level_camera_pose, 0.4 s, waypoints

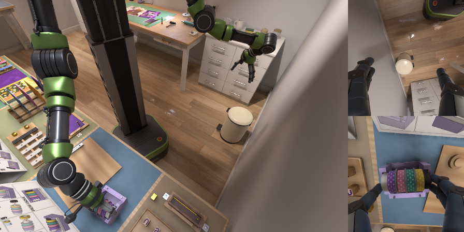R -250 683 140, 0 100 0, -90 0 44, 95, tips 0 -56 145, 12 56 147, -12 56 146. L 448 593 866, 0 100 0, -59 0 81, 126, tips 0 75 145, 12 -74 147, -12 -74 147. Base. Camera 761, 2 76 65, 100 -3 0
R438671285500600500410500544095t500500500i500500500m500500500 L612648467500600500441500581126t500500500i500500500m500500500 B500500500

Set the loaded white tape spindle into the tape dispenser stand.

R438671285500600500410500544108t500493500i500506500m500507500
